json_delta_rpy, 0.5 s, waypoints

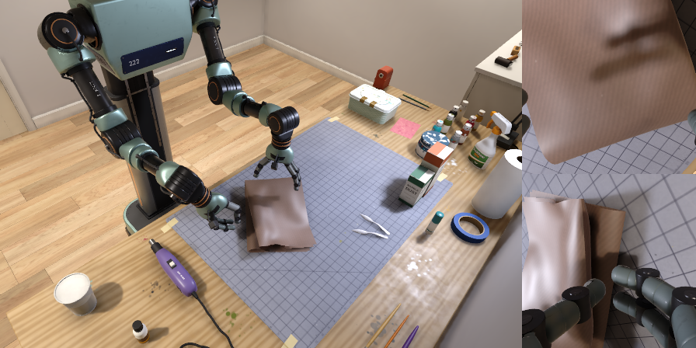R 624 -104 95, 27 47 -84, -41 -73 -54, 5, tips 0 -12 146, 12 10 147, -12 11 147. L 599 113 112, 1 -3 -100, -89 -45 0, 126, tips 0 73 146, 12 -72 146, -12 -72 146. Camera 1114 -515 916, -49 52 -70, 70 71 4

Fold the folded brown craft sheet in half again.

{"right": {"position": {"x": 0.2, "y": -0.1, "z": -0.1}, "rotation": {"roll": -0.1, "pitch": 0.0, "yaw": 0.0}, "thumb": {"thumb_x": 0.0, "thumb_y": 0.1, "thumb_z": 0.0}, "index": {"index_x": 0.0, "index_y": -0.3, "index_z": -0.1}, "middle": {"middle_x": 0.0, "middle_y": -0.4, "middle_z": -0.1}}, "left": {"position": {"x": -36.8, "y": 31.7, "z": -9.4}, "rotation": {"roll": 0.2, "pitch": 2.8, "yaw": 18.7}, "thumb": {"thumb_x": 0.0, "thumb_y": -0.1, "thumb_z": 0.1}, "index": {"index_x": 0.0, "index_y": -0.7, "index_z": 0.8}, "middle": {"middle_x": 0.0, "middle_y": 0.5, "middle_z": -0.2}}}
